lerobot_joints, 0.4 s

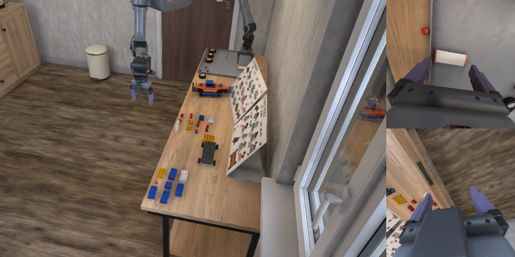R joints 2 8 34 99 18 -106 18, 359 -523 984, 0 0 -100, -94 -34 0, 94. L joints 57 70 -123 76 -25 2 -137, 273 579 825, 0 1 -100, -85 -53 0, 94. Torso joints 614. Base. Camera 1478 -1374 1885, -52 59 -61, 73 69 5
{"right_j1.pos": 2.2, "right_j2.pos": 7.6, "right_j3.pos": 34.1, "right_j4.pos": 99.4, "right_j5.pos": 18.4, "right_j6.pos": -106.4, "right_j7.pos": 17.8, "right_grip.pos": 100, "left_j1.pos": 57.0, "left_j2.pos": 70.2, "left_j3.pos": -123.3, "left_j4.pos": 75.8, "left_j5.pos": -24.8, "left_j6.pos": 2.0, "left_j7.pos": -137.3, "left_grip.pos": 100, "t1.pos": 614.5, "forward.pos": 0.0, "left.pos": 0.0, "turn_left.pos": 0.0}

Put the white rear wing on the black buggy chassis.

{"right_j1.pos": 2.2, "right_j2.pos": 7.6, "right_j3.pos": 34.1, "right_j4.pos": 99.4, "right_j5.pos": 18.4, "right_j6.pos": -106.4, "right_j7.pos": 17.8, "right_grip.pos": 100, "left_j1.pos": 52.1, "left_j2.pos": 65.3, "left_j3.pos": -123.0, "left_j4.pos": 69.4, "left_j5.pos": -21.0, "left_j6.pos": 4.1, "left_j7.pos": -135.1, "left_grip.pos": 100, "t1.pos": 614.5, "forward.pos": 0.0, "left.pos": 0.0, "turn_left.pos": 0.0}
